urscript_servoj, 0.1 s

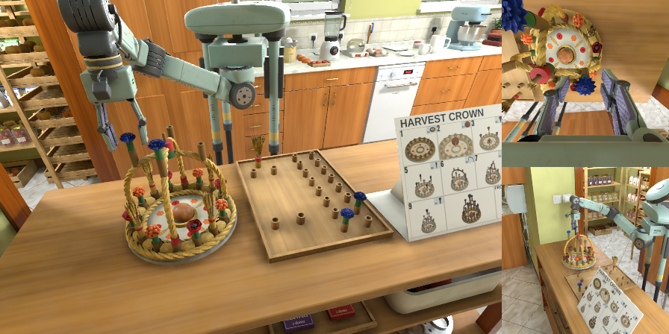R joints 53 117 -77 65 -70 112 -1, 768 -157 264, 0 0 -100, 34 -94 0, 54. Torso joints 618. Base. Camera 1268 187 522, -83 -12 -54, -12 99 -4
servoj([0.9264, 2.0391, -1.3481, 1.1385, -1.2137, 1.9474, -0.0138])
rq_move(140)
set_torso([0.618])
set_base([0.000, 0.000, 0.0000])

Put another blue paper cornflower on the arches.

servoj([0.8953, 2.0710, -1.3467, 1.0650, -1.2106, 1.9853, -0.0445])
